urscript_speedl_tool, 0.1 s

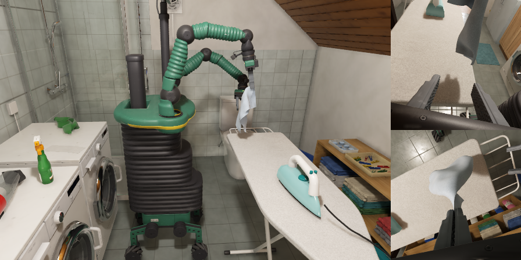R 314 299 1366, 20 98 -3, 14 0 99, 2. L 313 488 1563, -8 58 -81, -99 0 10, 58. Base. Camera 1524, 0 38 92, 100 0 0

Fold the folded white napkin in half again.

speedl(in_tool([-0.001, 0.007, 0.004, -0.01, 0.01, -0.08]), a=5) # right
rq_move(252) # right
speedl(in_tool([0.000, 0.000, 0.000, 0.00, 0.00, 0.00]), a=5) # left
rq_move(121) # left
set_base([0.000, 0.000, 0.00])
